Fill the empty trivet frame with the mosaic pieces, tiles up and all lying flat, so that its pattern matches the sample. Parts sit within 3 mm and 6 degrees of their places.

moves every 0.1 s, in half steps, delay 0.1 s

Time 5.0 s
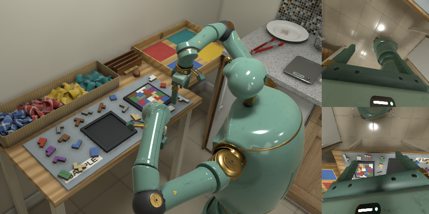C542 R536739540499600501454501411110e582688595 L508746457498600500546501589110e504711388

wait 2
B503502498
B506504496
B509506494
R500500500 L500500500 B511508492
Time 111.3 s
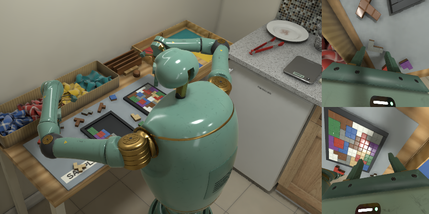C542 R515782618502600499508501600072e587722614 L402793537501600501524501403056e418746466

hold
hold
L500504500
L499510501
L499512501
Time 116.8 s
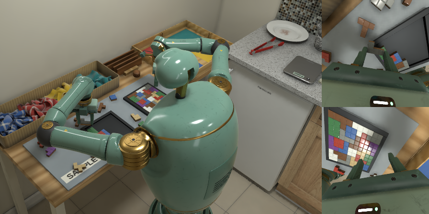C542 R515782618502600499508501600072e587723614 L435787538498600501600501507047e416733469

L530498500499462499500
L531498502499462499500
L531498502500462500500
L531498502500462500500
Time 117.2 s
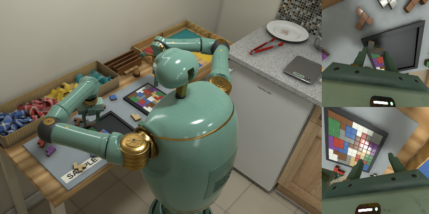C542 R515782618502600499508501600072e587723614 L441787538499600500594501534047e417730471

L533498500500462500500
L533500500500462500500
L530504500500466500500
L527508500501470499500
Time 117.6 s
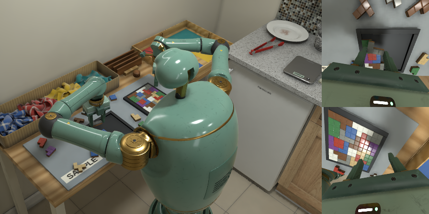C542 R515782618502600499508501600072e587723614 L449787538498600500579502562047e418726475

L521510500501476499500
L516510499500482500500
L508510500500490500500
L504512499
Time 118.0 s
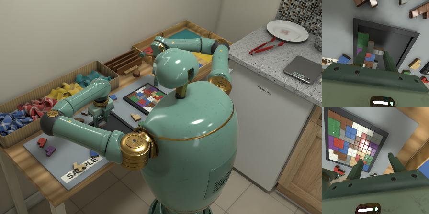C542 R515782618502600499508501600072e587723614 L453789538499600500569501573047e418726476

L501510499
L499506499
L500502500
hold
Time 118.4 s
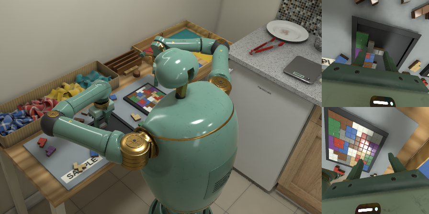C542 R515782618502600499508501600072e587723614 L453791539499600500567501574047e419727476

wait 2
L500500500
L499502499
L499506499
L499508499
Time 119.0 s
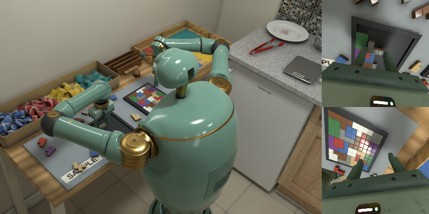C542 R515782618502600499508501600072e587723614 L453792539499600500568501574047e419728476

L499510499
L500510497
L499508496
L500506497
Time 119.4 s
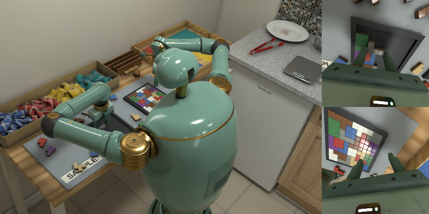C542 R515782618502600499508501600072e587723614 L453794538499600500568501574047e418729476

L502502496
L502500496
L502500496
L502500496500500500497
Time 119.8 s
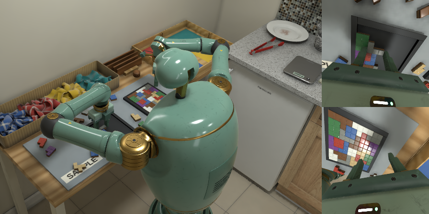C542 R515782618502600499508501600072e587723614 L453795538498600500568501574047e418730476

L502500496500500500497
L500500497500500500497
L501500499500500500497
L501500499500500500497
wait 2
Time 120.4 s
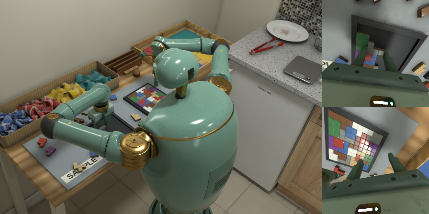C542 R515782618502600499508501600072e587723614 L453795537498600500568501574047e418730475

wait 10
L501498499500500500514
L501498499500500500507
hold
hold
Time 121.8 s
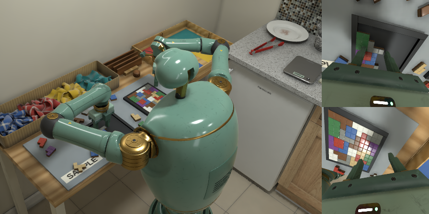C542 R515782618502600499508501600072e587723614 L453795537498600500568501574054e418729475

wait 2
L500498500
L500496500
L501490499
L501486499
L501484499
L500486500
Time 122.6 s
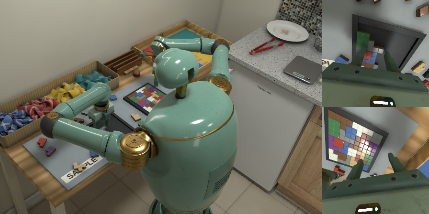C542 R515782618502600499508501600072e587723614 L453793537498600500568501574054e418728475

L500490500
hold
hold
hold
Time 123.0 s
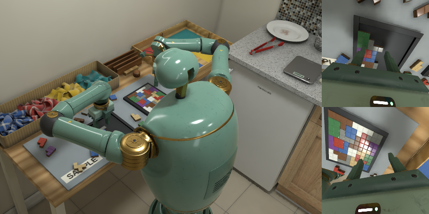C542 R515782618502600499508501600072e587723614 L453791537498600500568501574054e418727475

L488498489500496500497
L473494479500494500497
L455490465500490500497e484500450
L444488456500486500500
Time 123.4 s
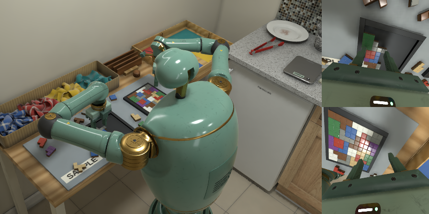C542 R515782618502600499508501600072e587723614 L448790534498600500565501576048e416727470

L434488447500484500497
L428486444500484500500
L425488441500482500497
L424488442499482501500
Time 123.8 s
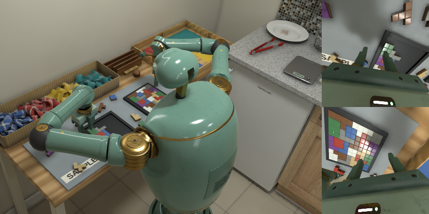C542 R515782618502600499508501600072e587723614 L433788522499600500555501584042e413726453

L424488442499482501500
L424488442500482500500
L423488441500482500500
L424488442499482501500
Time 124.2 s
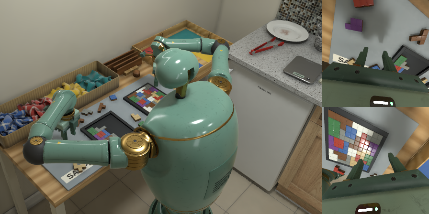C542 R515782618502600499508501600072e587723614 L419786512499600500545500589042e413725442

L429490448499484501500
L437492454500486500500
L451492463500488500500
L465492473499492501500
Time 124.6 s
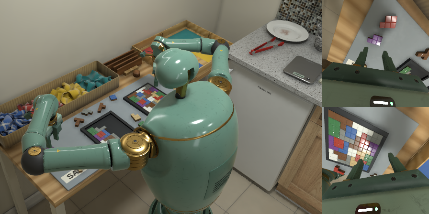C542 R515782618502600499508501600072e587723614 L405784502499600500535501594042e415725432

L481494485499496501500
hold
hold
hold
R488500492
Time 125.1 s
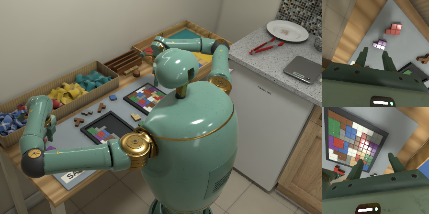C542 R515782618502600499508501600072e587723614 L401783499499600499532501595042e416725429

R473502484
R455504473
R444506467
R434508460
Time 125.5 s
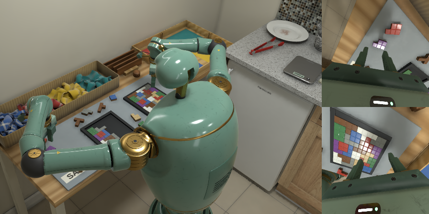C542 R510783615502600499508501600072e581723614 L401783499498600499532501595042e416725429

R427510455
R423508453
R423508453
R426510453
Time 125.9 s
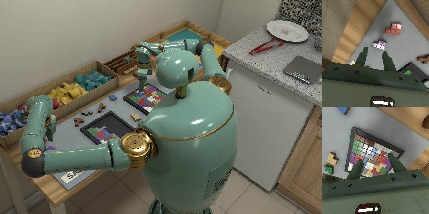C542 R495785606502600499508501600072e566724614 L401783499498600499532501595042e416725429

R426510453
R425506455
R423504453501502501500
R422502452
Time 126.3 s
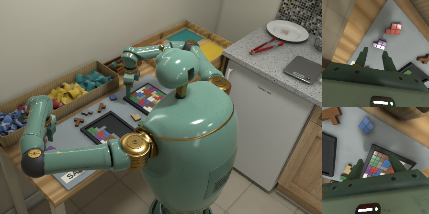C542 R479787597502600499508501600072e549726611 L401783499498600499532501595042e416725429

R423500450
R423500453
R423502453
R429506456
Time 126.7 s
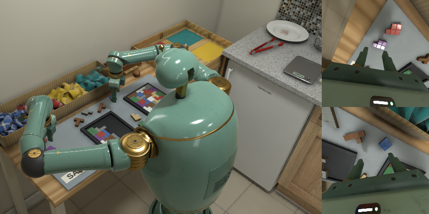C542 R462787587502600499509500600072e532726603 L401783499498600499532501595042e416725429

R437510463
R452514473
R467518481
R484518491
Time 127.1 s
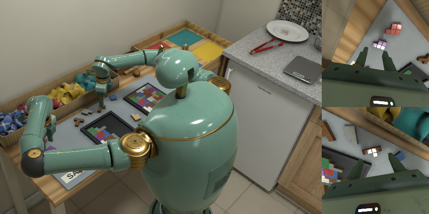C542 R449790579502600499509500600072e519728592 L401783499498600499532501595042e416725429

R495514497
R500510500
R500506500
hold
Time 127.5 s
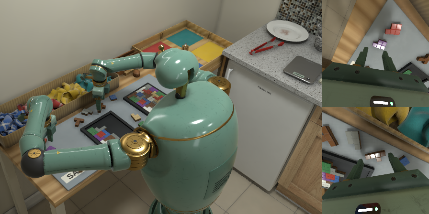C542 R447793578502600499509500600072e517730590 L401783499499600499532501595042e416725429

R501500499
hold
hold
R501506501
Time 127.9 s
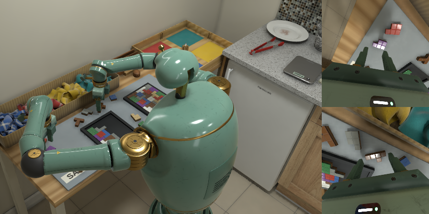C542 R447794578502600500509500600072e517730590 L401783499499600499532501595042e416725429

R501512504
R503516503
R501516501
R501512499
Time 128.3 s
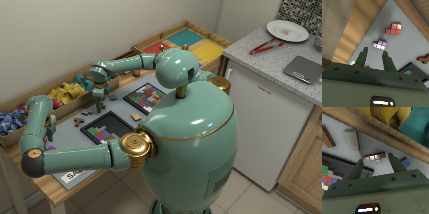C542 R447796578502600499509500600072e517732590 L401783499499600499532501595042e416725429

R501508499
R501504499
hold
hold
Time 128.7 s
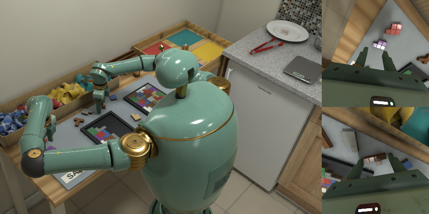C542 R447798578502600500509500600072e517733590 L401783499499600499532501595042e416725429

R500498500500500500497
R501498499500500500497
R501498499500500500497
hold
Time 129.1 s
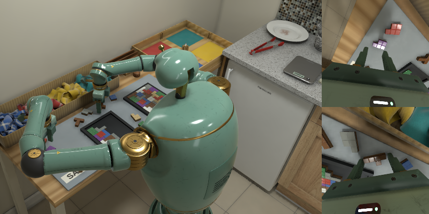C542 R447798578502600500509500600069e517733590 L401783499499600499532501595042e416725429

R500500500500500500497
hold
R501500499500500500497
hold
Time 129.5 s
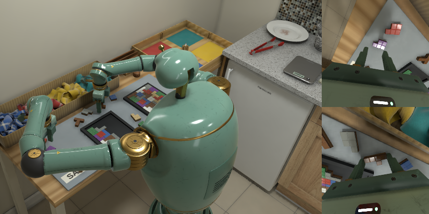C542 R447798578502600499509500600063e517733590 L401783499499600499532501595042e416725429

R501498499500500500497
R501498499500500500497
R500498500500500500497
R500500500500500500497
R501500499500500500497
R501498499500500500497
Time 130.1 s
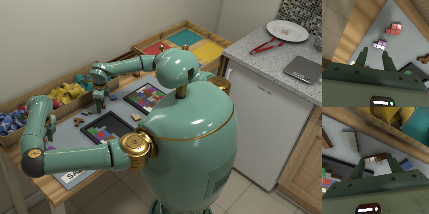C542 R447798578502600499509500600063e517733590 L401783499499600499532501595042e416725429

R500498500500500500497
R500498500499500501497
R501500499499500501497
R501500499500500500497
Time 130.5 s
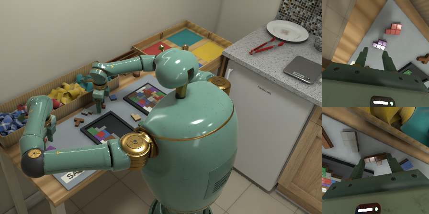C542 R447798578502600499509501600063e517733590 L401783499499600499532501595042e416725429

R501498499500500500497
R501492501500500500497
R501484501500500500497
R503476500500500500497
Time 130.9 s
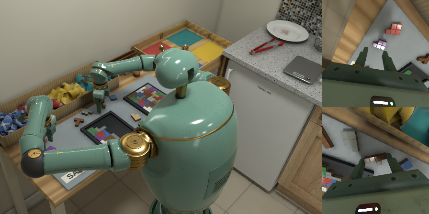C542 R447797578502600499509501600063e517733590 L401783499499600499532501595042e416725429

R502472496500502500497
R498472489500506500497
R496476477500512500497
R494482463500518500500
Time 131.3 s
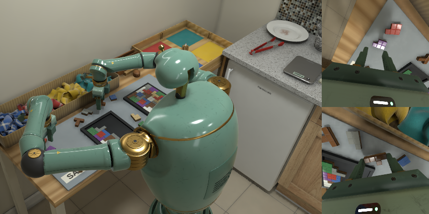C542 R447792577502600499512501599063e517730590 L401783499499600499532501595042e416725429

R491484451500524500500
R490488444500528500500
R488492441500530500500
R491496439500532500500
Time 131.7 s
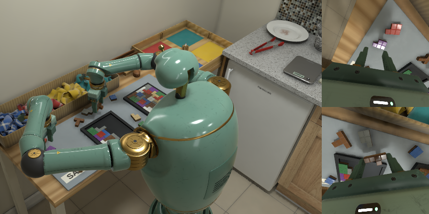C542 R444789565501600499532501595063e513729586 L401783499499600499532501595042e416725429

R491498436500534500500
R489502437500534500500
R489504437500532500500
R492504443500530500500
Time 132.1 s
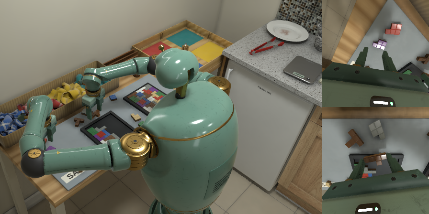C542 R442789553501600499552501586063e510730581 L401783499499600499532501595042e416725429

R494502449500526500500
R495500459499520501500
R495500470499514501500
R497506484500508500500
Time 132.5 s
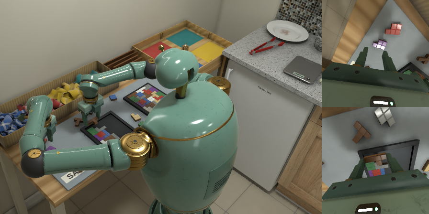C542 R440790543501600498566501575063e506732574 L401783499499600499532501595042e416725429

R497510494
R499510499
R500506500
R503502500501500501497
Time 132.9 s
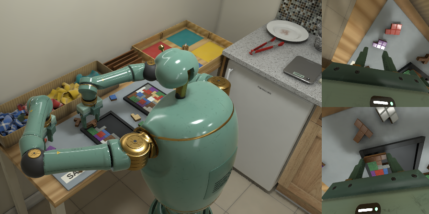C542 R440792542501600498567501574063e505733573 L401783499499600499532501595042e416725429

R503500500500500500497
hold
R501498499500500500497
R500498500500500500497
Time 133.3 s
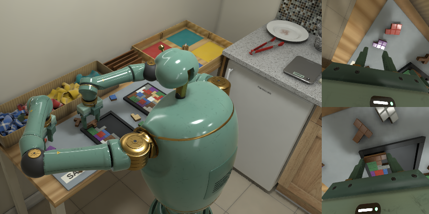C542 R440792542501600498567501574063e505733573 L401783499499600499532501595042e416725429

R500498500500500500497
R501498499500500500497
R501498499500500500497
R501498501500502500497
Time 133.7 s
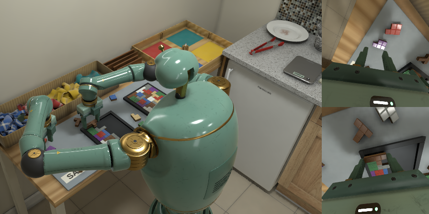C542 R440792542501600498567501574063e505733573 L401783499499600499532501595042e416725429

R500500500500500500497
hold
R501502499
R501504499
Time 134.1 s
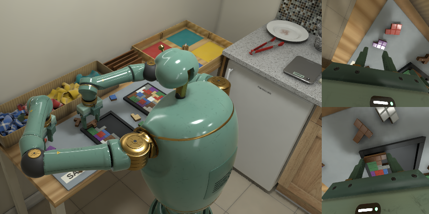C542 R440792542501600498567501574063e505733573 L401783499499600499532501595042e416725429

R501508499
R500508500
R501508501e501514501
R501508501
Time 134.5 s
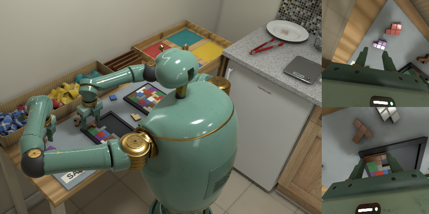C542 R440794542501600498567501574063e505735573 L401783499499600499532501595042e416725429

R500510500
R500506500
R500506500
R499506499500502500497
